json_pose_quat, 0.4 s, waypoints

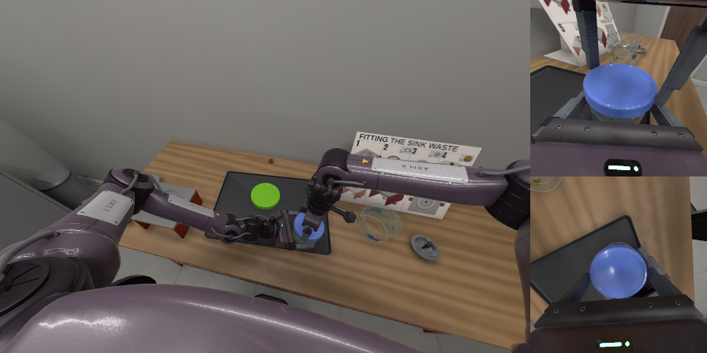R 423 -76 103, 0 0 -100, -97 25 0, 105. L 421 -69 52, 32 -89 -34, -94 -34 0, 110. Base. Camera 131 17 684, 62 14 -77, 22 -97 0
{"right": {"position": [0.423, -0.076, 0.103], "rotation": [0.002, -0.613, 0.790, 0.000], "gripper": 0.105}, "left": {"position": [0.421, -0.069, 0.052], "rotation": [0.330, 0.669, -0.470, 0.472], "gripper": 0.110}, "base": [0.000, 0.000, 0.000]}

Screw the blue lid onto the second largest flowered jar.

{"right": {"position": [0.426, -0.083, 0.172], "rotation": [0.003, -0.615, 0.788, -0.001], "gripper": 0.096}, "left": {"position": [0.405, -0.008, 0.071], "rotation": [0.356, 0.720, -0.417, 0.424]}}
